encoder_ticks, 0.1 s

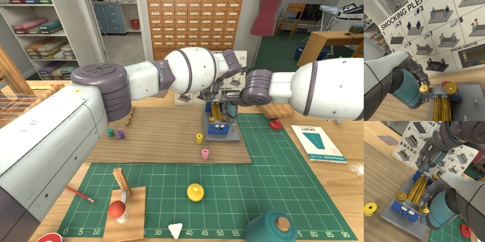R joints 121 53 -111 112 53 -59 74, 737 -205 115, 0 0 -100, 100 0 0, 11, tips 20 42 152, 34 72 154, 8 73 153. L joints 107 1 -93 59 50 -82 87, 909 -138 114, 0 1 -100, -91 -42 -1, 11, tips 21 -41 152, 33 -73 153, 8 -73 153. Torso joints 490. Base. Head 0 41. Camera 193 0 583, 75 0 -66, 0 -100 0
3419,2650,782,3328,2648,1377,2884,11,20,42,152,34,72,154,8,73,153,3267,2059,986,2718,2622,1114,3043,11,21,-41,152,33,-73,153,8,-73,153,490,0,0,2048,2048,2519

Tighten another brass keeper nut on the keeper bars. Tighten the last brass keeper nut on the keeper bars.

3417,2646,781,3323,2647,1375,2887,0,24,62,145,31,62,150,8,65,150,3265,2060,987,2712,2622,1124,3032,0,24,-66,143,31,-63,150,8,-63,148,490,0,0,2048,2048,2520
